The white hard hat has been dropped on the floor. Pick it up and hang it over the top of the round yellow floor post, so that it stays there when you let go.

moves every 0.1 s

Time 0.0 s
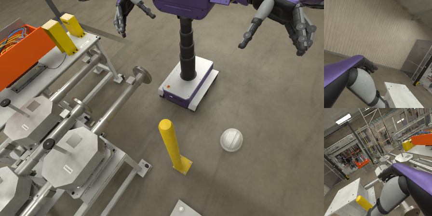C557 R441643491542546421410508457168t526482716i537682718m507683719r478684713l451681680e336631603 L588624390467548419412516545168t526519716i537317718m507317719r478316713l451319680e690641492

R501499502 L505500502e499476505
R501499502 Lt500501500i500498500e498479503
R501499501 Lt500507497i500489495m500495497r500498499l500499500
Lt500516492i500478489m500488492r500491494l500495497
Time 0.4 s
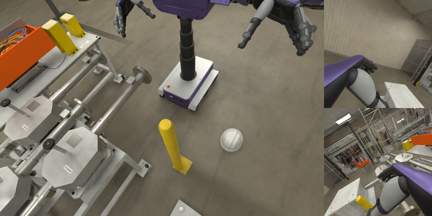C557 R441643491542546421410508457168t526482716i537682718m507683719r478684713l451681680e336631603 L588624390467548419412516545168t526520716i537315717m507316719r478316713l451319680e690642492

Lt508518490i500487490m500481488r500482488l500486491
Lt502515490i500488490m500490490r500487490l500481485
Lt496510493i500489492m500488491r500486490l501487490
Lt490506496i500494495r500491494
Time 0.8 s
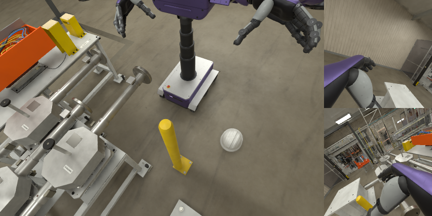C557 R441643491542546421410508457168t526482716i537682718m507683719r478684713l451681680e336631603 L588624390467548419412516545168t527542703i537292702m507296704r478296698l452302668e690642492

Lt498503498i500499498l499494495
Ll499494495
L506506501t502500499r500500499
L509517499501500500500e496516492
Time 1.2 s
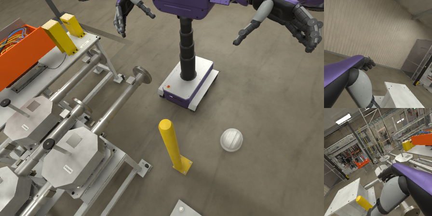C557 R441643491542546421410508457168t526482716i537682718m507683719r478684713l451681680e336631603 L588625390467549419412516545168t526543701i537293701m507293702r478292696l451297663e689644491

L509524497e492534486
L507524495500500500500
L506522497500500500500
L505518500500500500500
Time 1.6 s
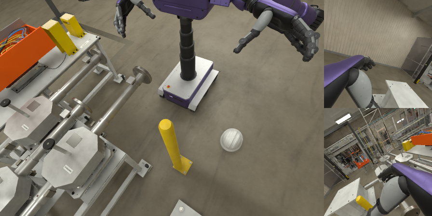C557 R441643491542546422410508457168t526482716i537682718m507683719r478684713l451681680e336631603 L589634388467550420412515546168t526543701i537293701m507293702r478292695l451297663e683669483

L505518500
L504521497501500500500
L505532494502500499500
L507543492502500499500e497529507
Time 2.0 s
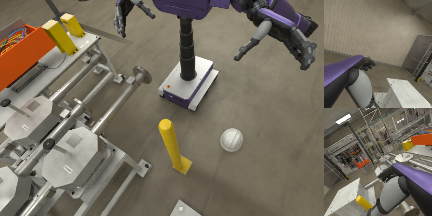C557 R440643491542546422410508457168t526482716i537682718m507683719r478684713l451681680e336631603 L591647385466552422413515547168t526543701i537293701m507293702r478292695l451297663e680684484

L508552491503499499500e498534510
L509556491503499499500e497532513
L509558491504499499500e499529516
L509559492505499499500e500525516
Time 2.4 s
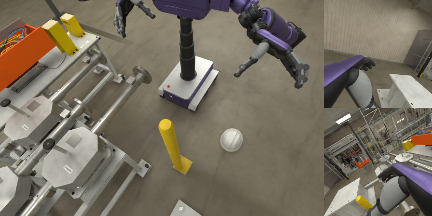C557 R441643491542546422410508457168t526482716i537682718m507683719r478684713l451681680e336631603 L595672381467557425414514549168t526543701i537293701m507293702r478292695l451297663e680705494

L509558494505499499500e500521515
L509558495505499499500e500518515
L509558497505499499500e500516515
L509558498505499499500e500514514
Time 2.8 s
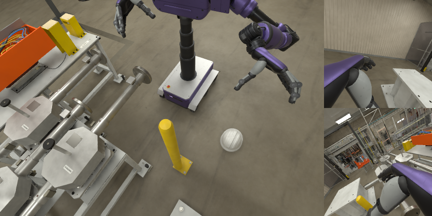C557 R441643491542546422410508457168t526482716i537682718m507683719r478684713l451681680e336631603 L599698379468563429414513550168t526543701i537293701m507293702r478292695l451297663e681718506

L510559500505499499500e500513514
L510559502506499499500e499511513
L510559504506499498500e499510512
L509558505506499498500e500510511
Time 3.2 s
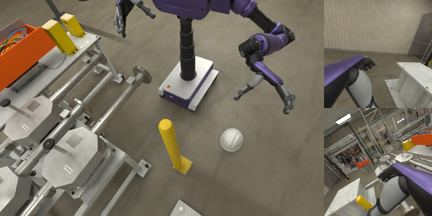C557 R441643491542546422410508457168t526482716i537682718m507683719r478684713l451681680e336631603 L604724379470569435415511551168t526543701i537293701m507293702r478292695l451297663e682725518

L509559508506500499500e498510511
L510558509506500499500e498509510
L510558511506500498500e497508509
L510557512506499498500e496508507
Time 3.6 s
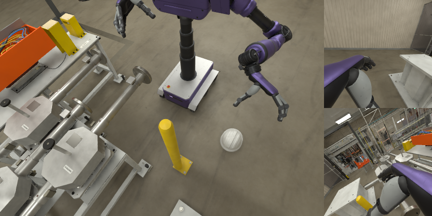C557 R441643491542546421410508457168t526482716i537682718m507683719r478684713l451681680e336631603 L608749383471575441416509553168t526543701i537293701m507293702r478292695l451297663e684730529

L509557514506499498500e496509508
L509557516506500498500e496508508
L509556518506500499500e496508508
L510556520506500499500e496509508
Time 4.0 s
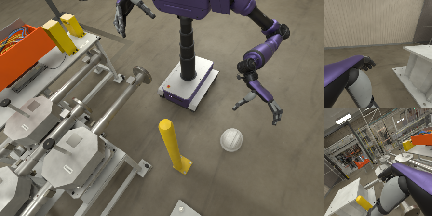C557 R441643491542546421410508457168t526482716i537682718m507683719r478684713l451681680e336631603 L612774390473581448416507554168t526543701i537293701m507293702r478292695l451297663e685733539

L510555521505500498500e495510508
L509555523505499498500e494509508
L509553524505499499500e493509508
L509553526506500499500e493510508
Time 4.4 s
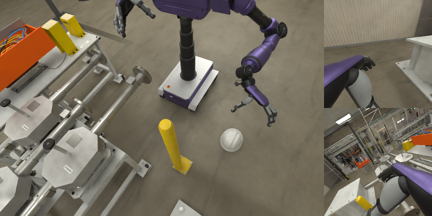C557 R441643491542546421410508457168t526482716i537682718m507683719r478684713l451681680e336631603 L616799400475585454417505555168t526543701i537293701m507293702r478292695l451297663e685735548

L509553527506500499500e493511508
L510552527505500498500e491512508
L509552526504500498500e490512507
L509552526504499499500e489513506
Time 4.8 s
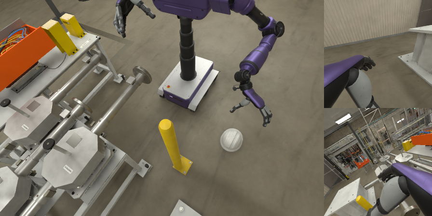C557 R441643491542546421410508457168t526482716i537682718m507683719r478684713l451681680e336631603 L620822411477589460417504556168t526543701i537293701m507293702r478292695l451297663e684738557

L509553525504499499500e488514506
L508553524504500499500e486516505
L507553523503500499500e484517505
L507554523503499499500e482519505
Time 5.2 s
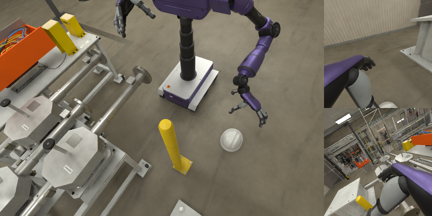C557 R441643491542546421410508457168t526482716i537682718m507683719r478684713l451681680e336631603 L623846422478591464418502557168t526543701i537293701m507293702r478292695l451297663e680742563

L506555522e479521505
L505555520e477523505
L505556518e474525504
L503557516e470526502
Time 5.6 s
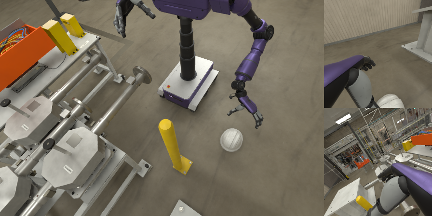C557 R441643491542546421410508457168t526482716i537682718m507683719r478684713l451681680e336631603 L626872430478591465418501557168t526543701i537293701m507293702r478292695l451297663e673749568

L501555512e467527498
L501552509e465527494
L499548505e460529495
L497542501
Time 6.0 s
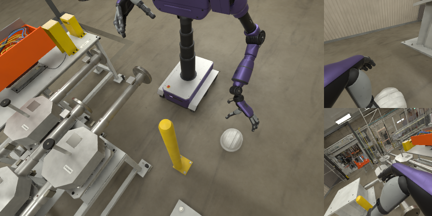C557 R441643491542546421410508457168t526482716i537682718m507683719r478684713l451681680e336631603 L626892433477591465418501557168t525543701i537293701m507293702r478292695l451297663e661759569

L496535498
L496529495
L497518496
L499505497
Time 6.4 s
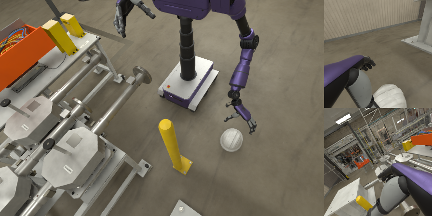C557 R441643491542546421410508457168t526482716i537682718m507683719r478684713l451681680e336631603 L624906432477591465418501557168t525543701i537293701m507293702r478292695l451297663e650766566

L500498499
hold
hold
hold
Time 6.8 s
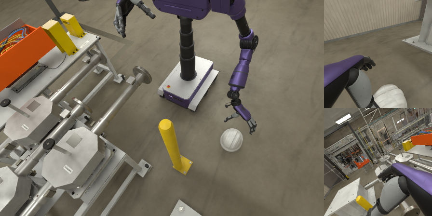C557 R441643491542546421410508457168t526482716i537682718m507683719r478684713l451681680e336631603 L624906431478591465417502556168t525543701i537293701m507293702r478292695l451297663e649766566

L501499500
hold
L501499500
L501499500
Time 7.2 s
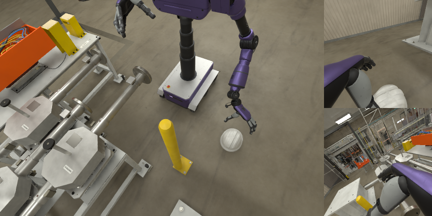C557 R441643491542546421410508457168t526482716i537682718m507683719r478684713l451681680e336631603 L624906431479591465417502556168t525543701i537293701m507293702r478292695l451297663e649766566

hold
hold
R502500501 L500500501
R501504501e497519500 L500505501e482514506
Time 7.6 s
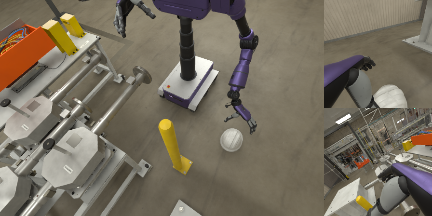C557 R441643491542546421410508457168t526482716i537682718m507683719r478684713l451681680e336631603 L625906431479591465417502556168t525543701i537293701m507293702r478292695l451297663e649766566

R501512501e496531497 L501512501e468528516
R501520501e496539496 L501519503e460536519
R502524500e496542496 L501524502e454539516
R502525501e495542497 L500525502e453538512
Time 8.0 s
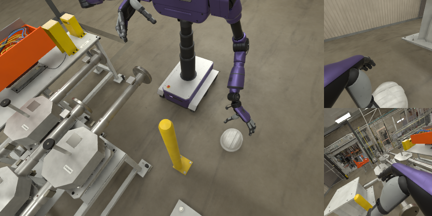C557 R441651491541546422410508457168t526482716i537682718m507683719r478684713l451681680e336642600 L625914431477592467418500557168t525543701i537293701m507293702r478292695l451297663e637778574

R501522501e495538498 L500522502e459534508
R501519501e496534499 L500519501e464531506
R502518501e496533499 L500518501e466531504
R501519501e496533498 L500520501e465531503
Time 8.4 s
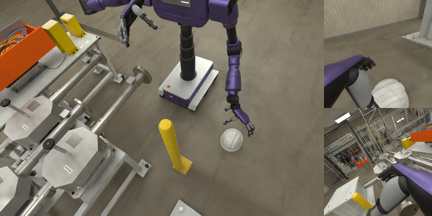C557 R441662491542546421410508457168t526482716i537682718m507683719r478684713l451681680e336654598 L625925432477591466418500557168t525543701i537293701m507293702r478292695l451297663e626790578

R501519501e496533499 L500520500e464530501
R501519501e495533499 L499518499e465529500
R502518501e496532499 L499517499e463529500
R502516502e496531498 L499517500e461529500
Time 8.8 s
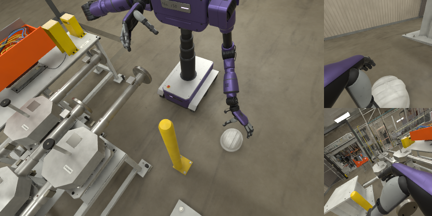C557 R441671491541546421410508457168t526482716i537682718m507683719r478684713l451681680e335665595 L625933432477591466418500557168t525543701i537293701m507293702r478292695l451297663e615802581

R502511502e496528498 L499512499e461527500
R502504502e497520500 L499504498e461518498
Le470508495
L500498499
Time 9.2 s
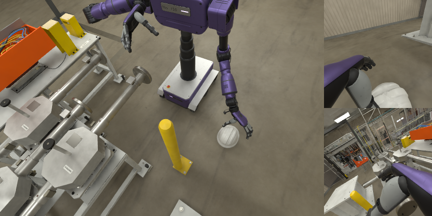C557 R441672491542546421410508457168t526482716i537682718m507683719r478684713l451681680e336670594 L624935431478591466417501556168t525543701i537293701m507293702r478292695l451297663e604809582

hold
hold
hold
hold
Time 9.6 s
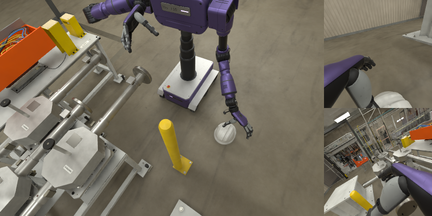C557 R441673491542546421410508457168t526482716i537682718m507683719r478684713l451681680e336670594 L624936431478591465417502556168t525543701i537293701m507293702r478292695l451297663e602809582

hold
L495499510e498499504
L488499521e501497514
L483500528e502496520
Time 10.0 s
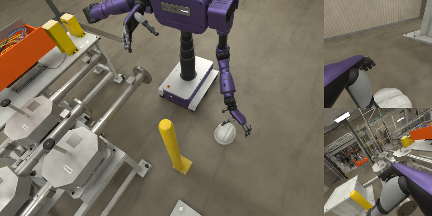C557 R441673491542546421410508457168t526482716i537682718m507683719r478684713l451681680e336670594 L621935437479591465417502555168t525543701i537293701m507293702r478292695l451297663e603808586

L482501529499501500500e507495520
L481502529e514493518
L483502527e519493514
L485502523e520494510
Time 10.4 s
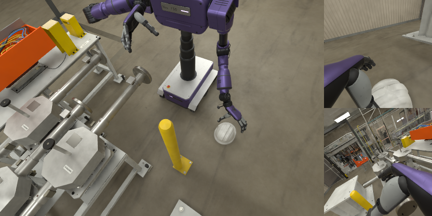C557 R441673491542546421410508457168t526482716i537682718m507683719r478684713l451681680e336670594 L614935448481591464417504555168t525543701i537293701m507293702r478292695l451297663e605805596

L488502519e520495506
L493501511e516497500
Le512499495
hold
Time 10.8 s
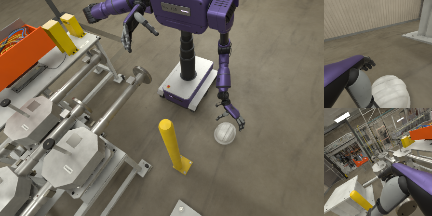C557 R441673491542546421410508457168t526482716i537682718m507683719r478684713l451681680e336670594 L611936452480591464417503555168t525543701i537293701m507293702r478292695l451297663e609804599

L501500501
hold
hold
L499499500
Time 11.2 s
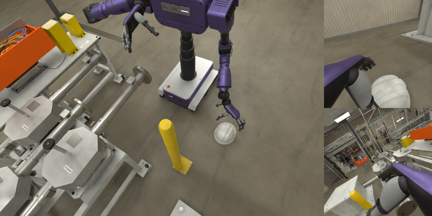C557 R441673491542546421410508457168t526482716i537682718m507683719r478684713l451681680e336670594 L611936452479591465417502556168t525543701i537293701m507293702r478292695l451297663e611803599

L499499501
hold
hold
hold
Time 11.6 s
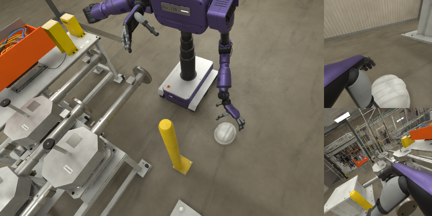C557 R441673491542546421410508457168t526482716i537682718m507683719r478684713l451681680e336670594 L611936453479591465417502556168t525543701i537293701m507293702r478292695l451297663e611803600

L500516497500501500500e507504480
L501533494501502500500e515507464
L500542491e517508454
L498540492501501501500e517507450
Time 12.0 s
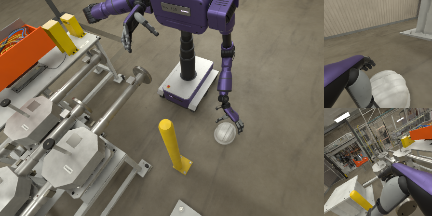C557 R441673491541546421410508457168t526482716i537682718m507683719r478684713l451681680e336670594 L610950449477591465419502558168t525543701i537293701m507293702r478292695l451297663e615805588

L496534491e508506452
L497529492e495507459
L496524493e487507466
L497518495e486506472
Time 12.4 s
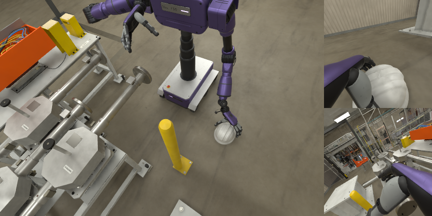C557 R441673491541546421410508457168t526482716i537682718m507683719r478684713l451681680e336670594 L608963446476591465419501559168t525543701i537293701m507293702r478292695l451297663e615808573

L498510497e490504481
hold
hold
hold
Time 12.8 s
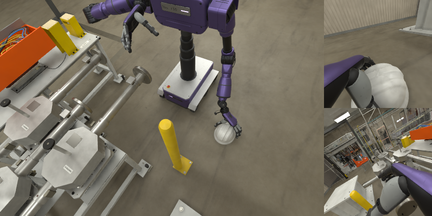C557 R441673491542546421410508457168t526482716i537682718m507683719r478684713l451681680e336670594 L608964446477591466419501558168t525543701i537293701m507293702r478292695l451297663e613809570

hold
hold
hold
L500500500
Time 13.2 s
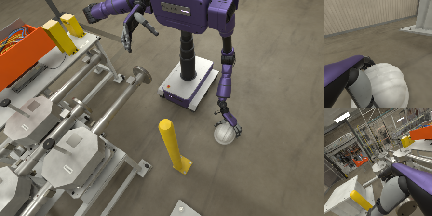C557 R441673491542546421410508457168t526482716i537682718m507683719r478684713l451681680e336670594 L608964446477591466419501558168t525543701i537293701m507293702r478292695l451297663e613809570

hold
L501500500
hold
hold
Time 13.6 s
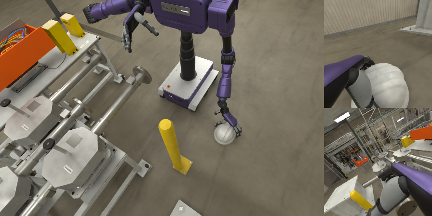C557 R441673491542546421410508457168t526482716i537682718m507683719r478684713l451681680e336670594 L608965446477591466419501558168t525543701i537293701m507293702r478292695l451297663e613809569

Lt501493504i500509507m500509507r500508507l500512510
Lt501488508i500513510m500512510r500512510l500515512
Li500513510m500512510r500512509l500515511
Li500513508m500512508r500512508l500513508
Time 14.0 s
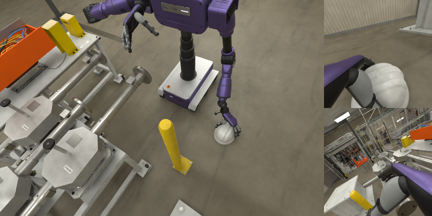C557 R441673491542546421410508457168t526482716i537682718m507683719r478684713l451681680e336670594 L608965446477591467419501558168t526532709i537306712m507305713r478305706l451314676e613809569

Li500513507m500513507r500512507l500510506
Lt500497501i500513506m500513505r500511506l500509506
Lt500489506i500511504m500512503r500511503
Lt500488507i500498499m500511501r500510501l500505503
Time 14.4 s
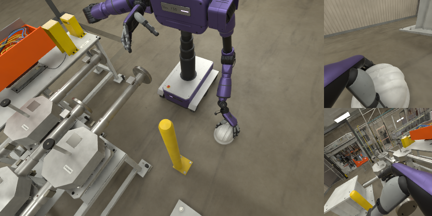C557 R441673491542546421410508457168t526482716i537682718m507683719r478684713l451681680e336670594 L608964446477591466419501558168t526526713i537320719m507321719r478320713l452326684e613809569

Lt500492504m500502500r500513500l500507504
Lt500493500i500509502m500502500r500505500l500501500
Lt500484502i499517505m500506501
L500500500t500477504i499519505m500510501
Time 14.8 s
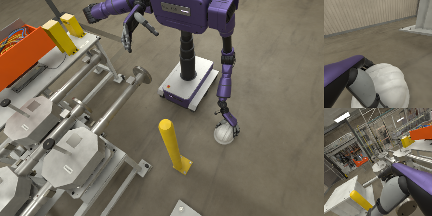C557 R441673491542546421410508457168t526482716i537682718m507683719r478684713l451681680e336670594 L608965446477591466419501558168t527524713i537321719m507320719r478327712l453333687e613809569

Lt500477505i499515504r500502501
L500498500500500500500l498494497
L500497500r500503501
L500496500
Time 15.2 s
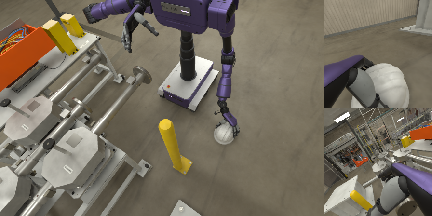C557 R441673491542546421410508457168t526482716i537682718m507683719r478684713l451681680e336670594 L608964446477591467419501558168t527523713i537321719m507320719r478327713l453333687e613809570

L500495500
L500493500
L500491500
L500490500t498479504i500516504
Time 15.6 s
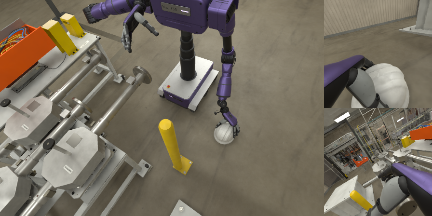C557 R441673491542546421410508457168t526482716i537682718m507683719r478684713l451681680e336670594 L608962446478592467419501558168t527523714i537320719m507320719r478327713l453333687e614808572

L501486500
L501482499e510497505
L501478499e520495503
L500476500e527493500
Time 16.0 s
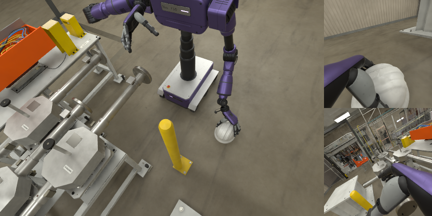C557 R441673491542546421410508457168t526482716i537682718m507683719r478684713l451681680e336670594 L608954446479592466418502557168t526523714i537320719m507320719r478327713l453333687e619806576

L500473499e534490498
L500469498e533489499
L499463497500503502500e529489505
L499457495500504502500e523490510
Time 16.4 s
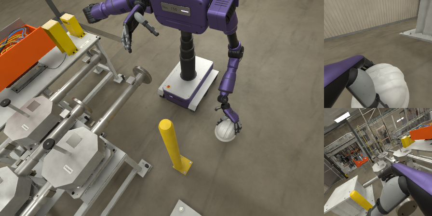C557 R441673491542546421410508457168t526482716i537682718m507683719r478684713l451681680e336670594 L608939445479592467418502558168t526523714i537320719m507320719r478327713l453333687e632802580

L500452491499504501500e524489507
L499450489499504501500e528487501
L498450488499505502500e530486497
L499450487499505502500e530486493
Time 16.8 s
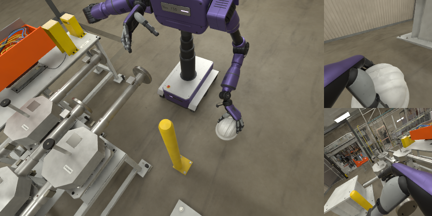C557 R441673491542546421410508457168t526482716i537682718m507683719r478684713l451681680e336670594 L607918441477592468421502561168t526523714i537320719m507320719r478327713l453333687e643796584

L499451486499505501500t498480503m501510501e529486489
L498452485499505501500e527487486
L498454484e524488484
L498456485500504502500
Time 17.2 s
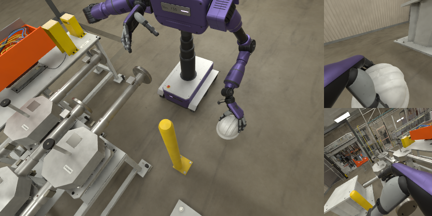C557 R441673491542546421410508457168t526482716i537682718m507683719r478684713l451681680e336670594 L606898435476592468424502565168t526522714i537320718m507319719r478327713l453333687e654790581

L498459486
L499463488500503501500e516491483
L499466489499503500500e514493483
L499469489499503500500t498482503m500512502e512494483
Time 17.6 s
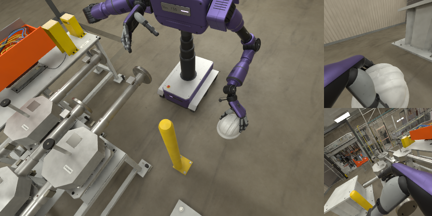C557 R441673491542546421410508457168t526482716i537682718m507683719r478684713l451681680e336670594 L605883430474592470426502567168t526522714i537319718m507319719r478326713l453333687e662785577

L499472490e509495483
L499475491e507496484
L500482494499501501500
L500492498
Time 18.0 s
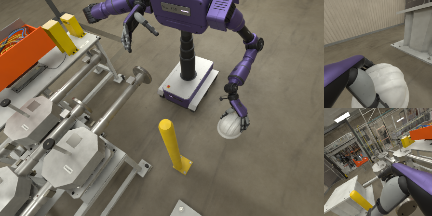C557 R441673491542546421410508457168t526482716i537682718m507683719r478684713l451681680e336670594 L605875427473592470427501568168t526522714i537320718m507319719r478326713l453333687e666782574

hold
hold
hold
Lt497483502
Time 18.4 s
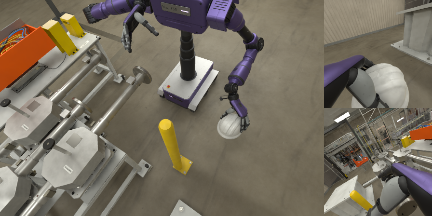C557 R441673491542546421410508457168t526482716i537682718m507683719r478684713l451681680e336670594 L605875427473591470427501569168t526522714i537320718m507319719r478326713l453333687e667782574

L501497501
hold
hold
hold
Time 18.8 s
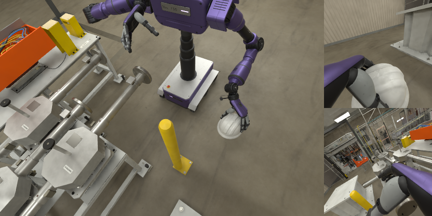C557 R441673491542546421410508457168t526482716i537682718m507683719r478684713l451681680e336670594 L605875427473591470427501569168t526522714i537319718m507319719r478326713l453333687e667782574

L500497500
R501495502 L500494500e485509501
R502489502e497500505 L500489500e471513513
R502483502e497494506 L500483500e464511517
